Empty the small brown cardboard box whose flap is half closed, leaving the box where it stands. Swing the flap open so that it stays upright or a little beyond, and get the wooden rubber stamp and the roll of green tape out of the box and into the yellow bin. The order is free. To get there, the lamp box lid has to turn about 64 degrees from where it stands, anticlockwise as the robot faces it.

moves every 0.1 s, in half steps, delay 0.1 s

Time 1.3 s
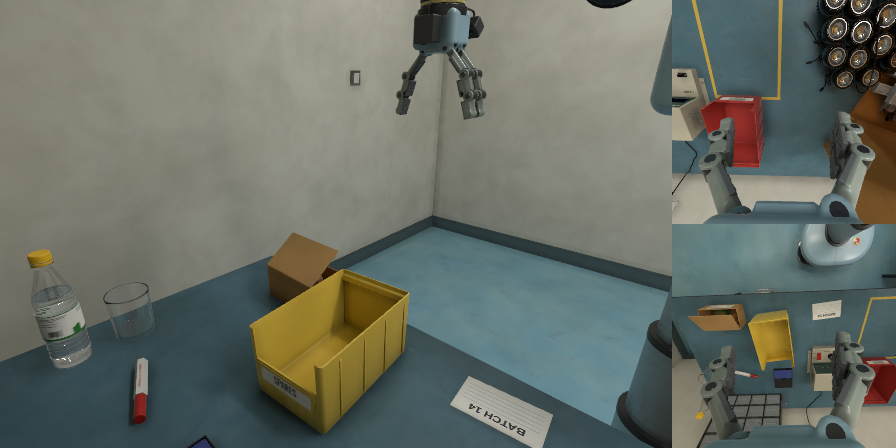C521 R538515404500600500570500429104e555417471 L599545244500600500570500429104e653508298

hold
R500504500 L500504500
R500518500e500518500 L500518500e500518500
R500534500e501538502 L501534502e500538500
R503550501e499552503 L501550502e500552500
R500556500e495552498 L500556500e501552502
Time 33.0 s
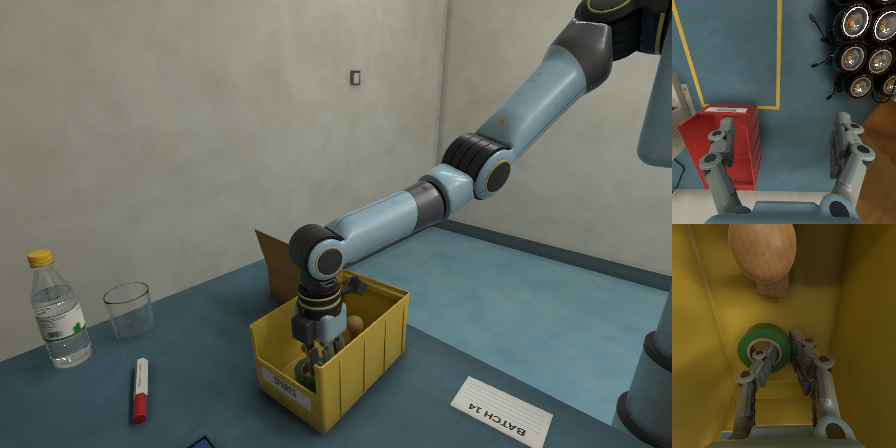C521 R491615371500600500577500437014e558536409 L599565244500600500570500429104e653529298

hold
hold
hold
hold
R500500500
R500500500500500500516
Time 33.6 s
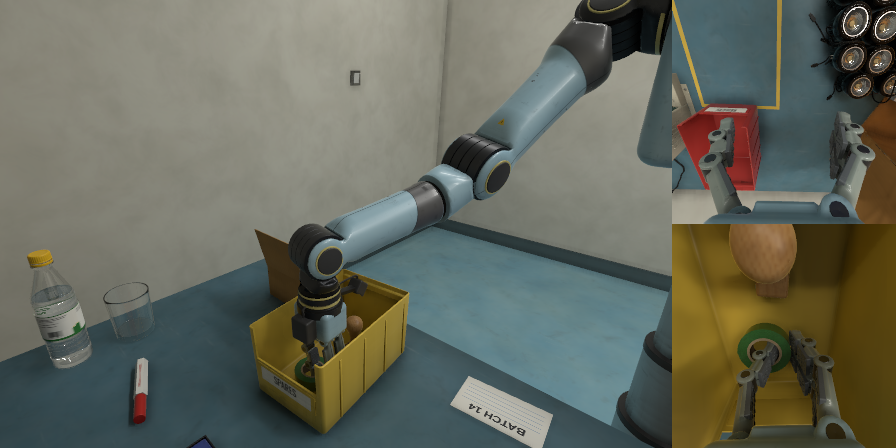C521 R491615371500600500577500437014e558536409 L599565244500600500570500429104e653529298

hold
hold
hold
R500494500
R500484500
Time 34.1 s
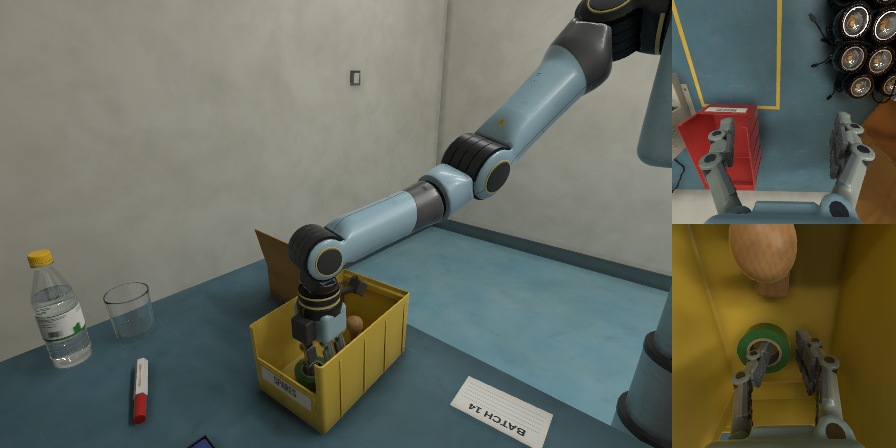C521 R491615371500600500577500437031e558536409 L599565244500600500570500429104e653529298

R501472502
R501460502
R501446502
R502432499
R502422499
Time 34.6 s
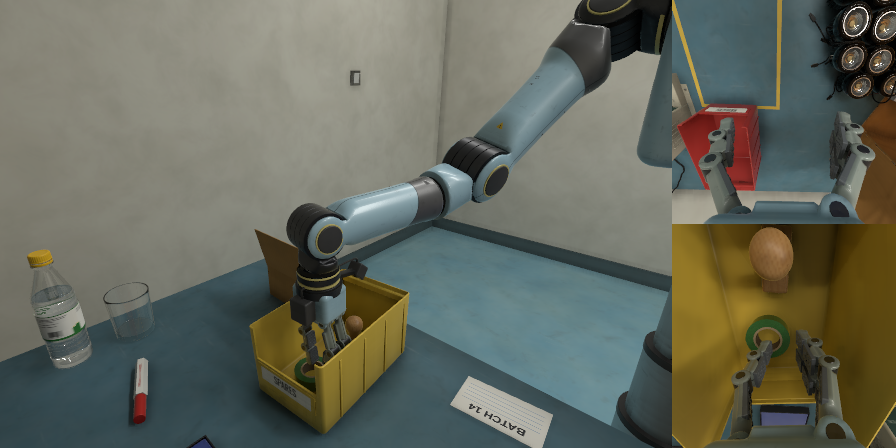C521 R491605371499600500577501437031e559538412 L599565244500600500570500429104e653529298

R502418504498500501500
R503416505496500502530
R505416506495500503500
R508416507493500504540
R507422510492500506540
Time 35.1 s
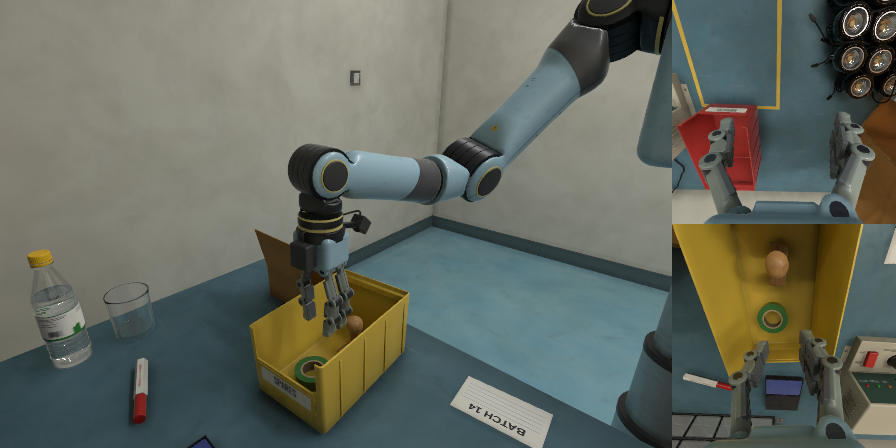C521 R492584372497600497577501437045e558540417 L599565244500600500570500429104e653529297

R507428510492500506540
R509436509493500504539
R508448507493500504500
R507462505495500503500
R505474504496500502500
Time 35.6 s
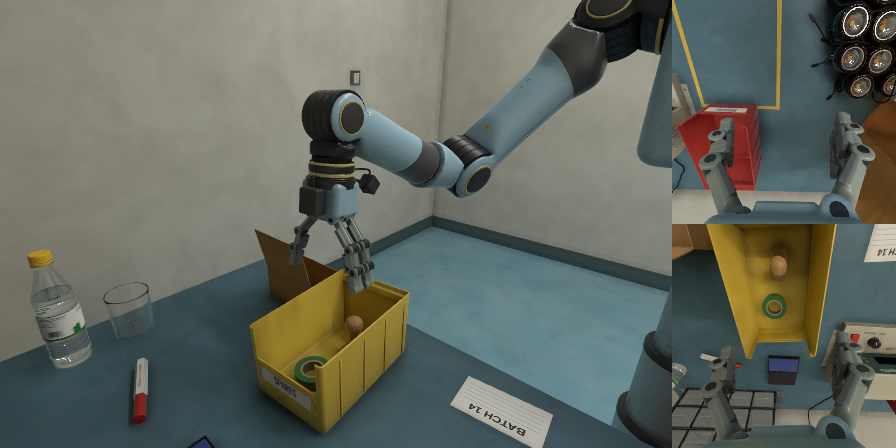C521 R494568374491599491577501437104e557540425 L599565244500600500570500429104e653529297

hold
hold
hold
hold
hold
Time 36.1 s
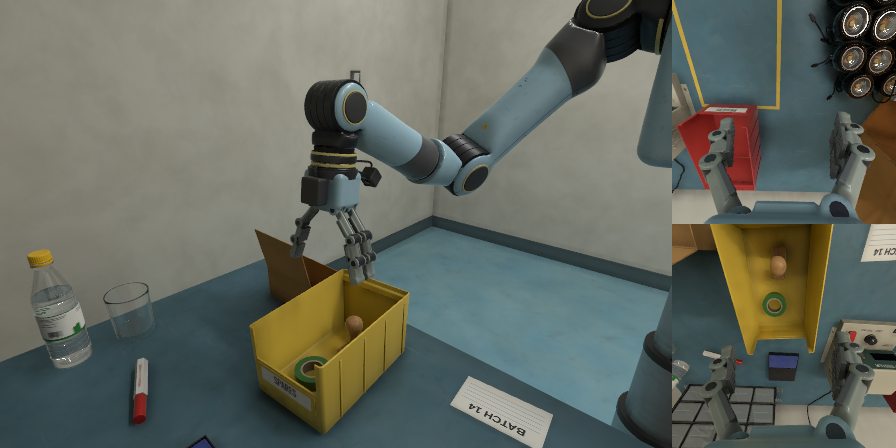C521 R494566374491599490577500437104e556539426 L599565244500600500570500429104e653529297

hold
hold
hold
hold
hold
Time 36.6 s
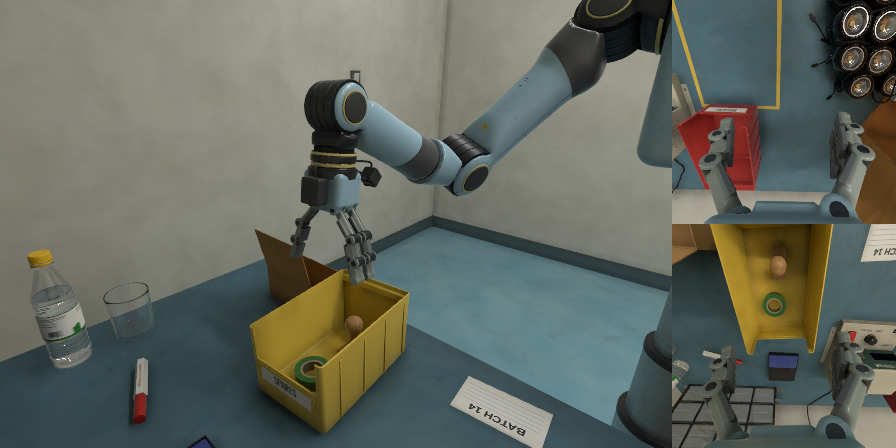C521 R494566374491599490577500437104e556539426 L599565244500600500570500429104e653529298

done
